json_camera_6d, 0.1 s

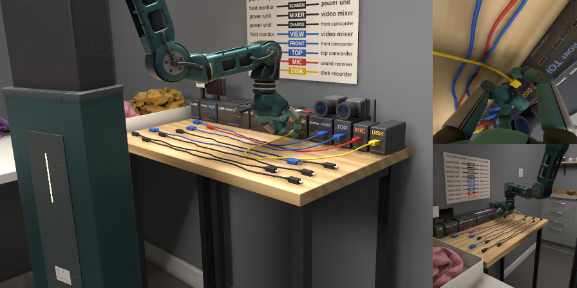R 192 -25 1344, 46 67 58, 58 -72 37, 32, tips 0 30 106, 19 11 152, -19 11 152. Base. Camera 355, -5 -97 -26
{"arm": {"position": [0.192, -0.025, 1.344], "rotation": [-0.669, -0.165, 0.725, 0.581, -0.724, 0.371], "gripper": 0.032, "thumb": [0.000, 0.030, 0.106], "index": [0.019, 0.011, 0.152], "middle": [-0.019, 0.011, 0.152]}, "base": [0.000, 0.000, 0.000]}

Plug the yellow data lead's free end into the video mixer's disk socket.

{"arm": {"position": [0.192, -0.025, 1.344], "rotation": [-0.669, -0.166, 0.724, 0.581, -0.724, 0.371], "gripper": 0.026, "thumb": [0.000, 0.030, 0.107], "index": [0.012, 0.007, 0.153], "middle": [-0.012, 0.007, 0.153]}, "base": [0.000, 0.000, 0.000]}
